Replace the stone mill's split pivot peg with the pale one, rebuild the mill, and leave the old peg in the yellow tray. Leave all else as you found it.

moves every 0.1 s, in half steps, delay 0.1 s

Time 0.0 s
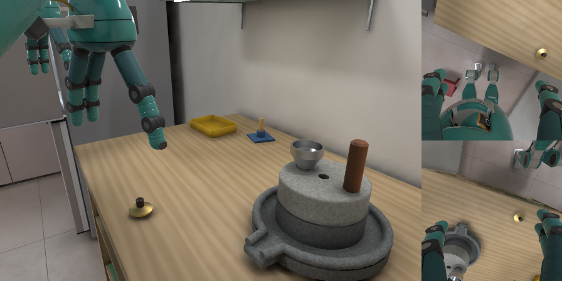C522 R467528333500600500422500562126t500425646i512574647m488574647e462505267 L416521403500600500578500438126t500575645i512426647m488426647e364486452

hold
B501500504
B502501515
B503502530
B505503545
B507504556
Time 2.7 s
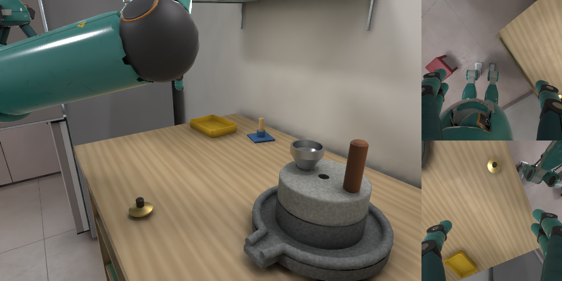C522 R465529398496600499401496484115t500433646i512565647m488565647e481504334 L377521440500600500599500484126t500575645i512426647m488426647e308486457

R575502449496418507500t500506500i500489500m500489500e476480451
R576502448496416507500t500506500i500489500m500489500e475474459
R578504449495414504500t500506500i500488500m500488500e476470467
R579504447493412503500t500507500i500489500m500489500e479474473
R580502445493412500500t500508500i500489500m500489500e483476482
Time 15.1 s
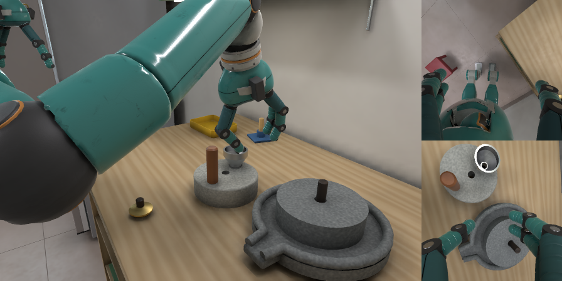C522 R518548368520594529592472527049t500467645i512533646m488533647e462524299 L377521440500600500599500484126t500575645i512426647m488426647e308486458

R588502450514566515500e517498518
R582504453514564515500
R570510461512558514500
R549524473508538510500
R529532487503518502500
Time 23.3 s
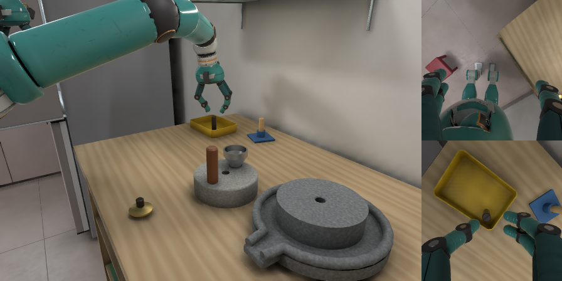C522 R502563478514598517595491470038t500472645i512527646m488527646e471497397 L377521440500600500599500484126t500575645i512426647m488426647e308486457

R596490472511514493500
R599492471511514490500e515518483
R594496472511514490500
R581504474510514492500
R556518485
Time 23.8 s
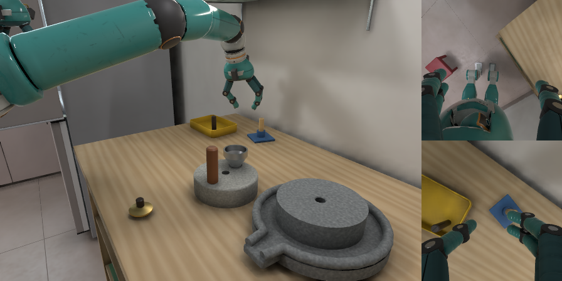C522 R526560471523595523590488458044t500469645i512530646m488530646e474500393 L377521440500600500599500484126t500575645i512426647m488426647e308486458

R530530492
R511522497501500498500
hold
hold
R500500500
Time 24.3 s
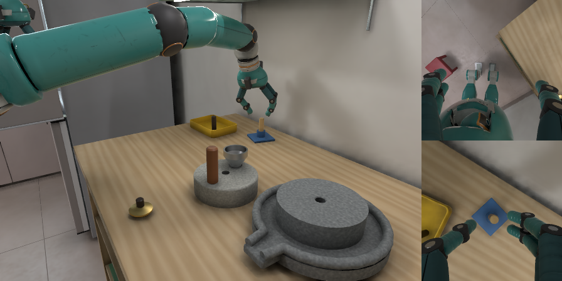C522 R535564468526593525588488455044t500469645i512530646m488530646e475503394 L377521440500600500599500484126t500575645i512426647m488426647e308486458

hold
R499504502
R503522502
R510542503e492518521
R510550503e491518527
R503546502
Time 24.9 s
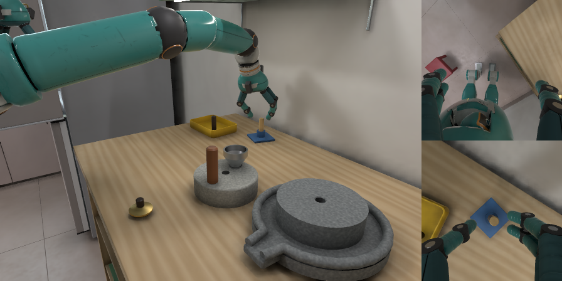C522 R535569469526593525588488455044t500469645i512530646m488530646e474505396 L377521440500600500599500484126t500575645i512426647m488426647e308486457

R500528500
R500510500
hold
R500500500
Rt500504500i500496500m500497500
Rt500512500i500488500m500489500
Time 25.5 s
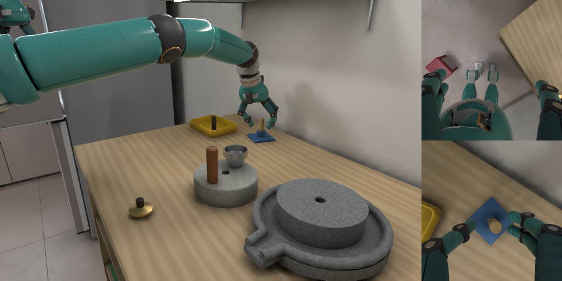C522 R536575469526593525588488455044t500469645i512530646m488530646e473507398 L377521440500600500599500484126t500575645i512426647m488426647e308486457

hold
Rt500512500i500488500m500489500
Rt500510500i500489500m500489500
Rt500505500i500495500
Rt500504500i500495500m500496500
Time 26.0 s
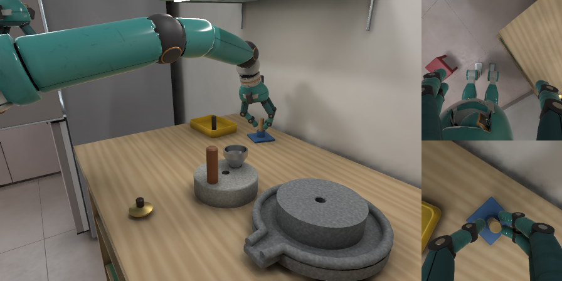C522 R536575469526593525588488455016t500483645i512516647m488518646e473507398 L377521440500600500599500484126t500575645i512426647m488426647e308486457

Rt500501500i500499500m500501500
Rt500507497i500495498m500497498
Rt500512495i500491496m500492497
R500498500
R499490502m500492497
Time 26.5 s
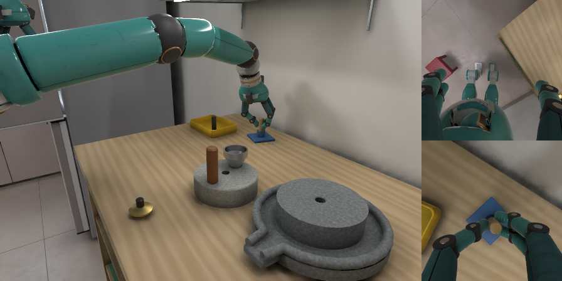C522 R536575469526593525588488455007t500489644i512511646m488513646e473507398 L377521440500600500599500484126t500575645i512426647m488426647e308486457

R499480502m500491497
R500466500i500494498
R499456495t500508497
R491458476499496502500
R481470451497492501500
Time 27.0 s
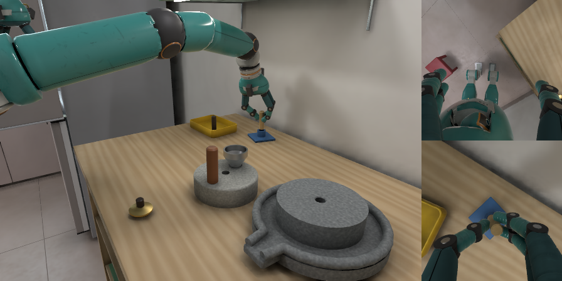C522 R536568469526593525588488455005t500490644i512510645m488513646e473504397 L377521440500600500599500484126t500575645i512426647m488426647e308486457

R473482425497488501500
R464490408496484502500t500507497i500496499m500493498
R460492399495484504500t500506497i500497499
R459492394495482504500e530558361
R462490388495482501500t500505498i500497499
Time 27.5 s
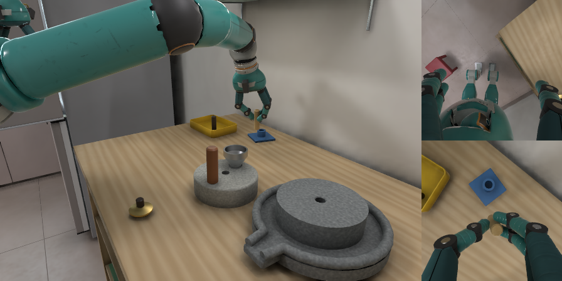C522 R528563449522594525593488465005t500489644i512510646m488513646e483501366 L377521440500600500599500484126t500575645i512426647m488426647e308486457

R470488384495482501500m500494498
R475488382493480503500i500498499
R484488383492480505500t500505498
R497488381493480503500e477530414
R506488382493480503500e473526421
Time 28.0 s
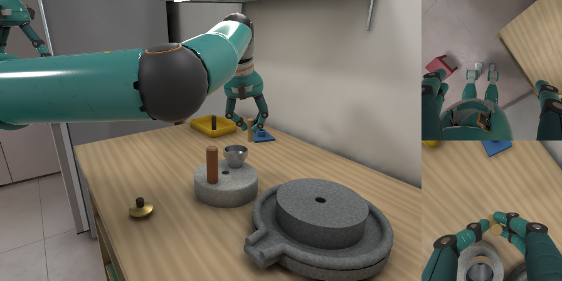C522 R520560418516595525598488483005t500489645i512510646m488513646e483518335 L377521440500600500599500484126t500575645i512426647m488426647e308486458

R517488382493480503500e471520429
R529488387493482503500e473512444
R538488387493482503500
R543486393493482503500
R549488396495482501500
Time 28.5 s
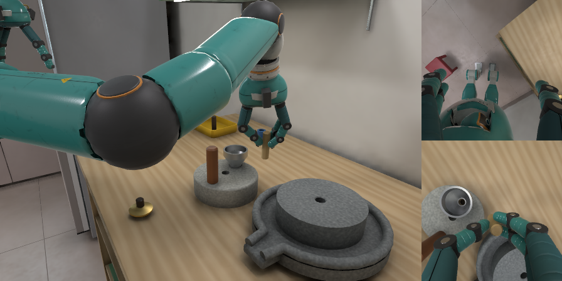C522 R525557387510597523599489501005t500489645i512510646m488513646e476524317 L377522440500600500599500484126t500575645i512426647m488426647e308487458

R551492395495482501500
R551492400495482501500
R547492407495482501500
R537504427495486501500
R522518455
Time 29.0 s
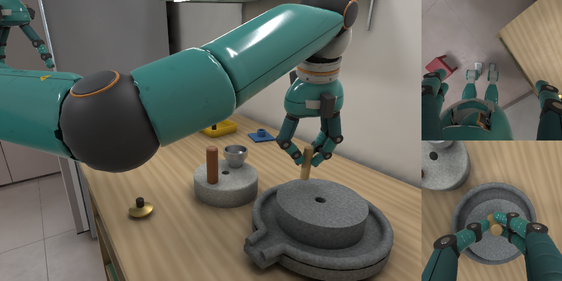C522 R538555360505598521598492518005t500489645i512510646m488513646e474521313 L377521440500600500599500484126t500575645i512426647m488426647e308486457

R510518480498498499500i500498500m500493497
R504510493
hold
R500500500498500499500
hold
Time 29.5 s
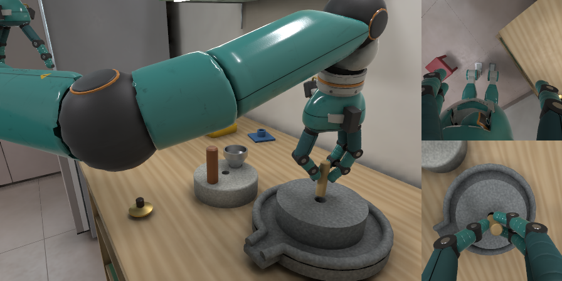C522 R542558354504598520597492521005t500489645i512510646m488513646e474521313 L377521440500600500599500484126t500575645i512426647m488426647e308486457

R500502500494500494500t500504499m500494498
R502506501490500489500
R500508500492500490500i500499500
R500510500m500495498
R500514500t500503499i500500499
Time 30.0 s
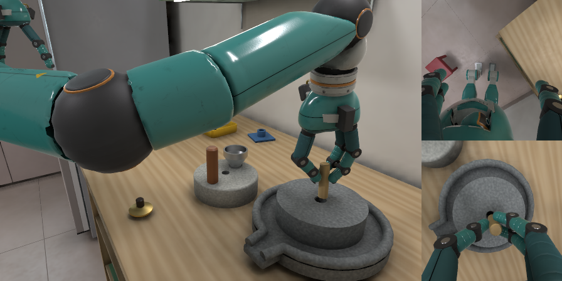C522 R542559354509599514597488522006t500489645i512510646m488513646e472521312 L377521440500600500599500484126t500575645i512426647m488426647e308486457

R500520500t500502499i500501500m500496499
R500516500m500497499
Ri500499500m500497499
Rt500504499i500497499m500496499
Ri500496499
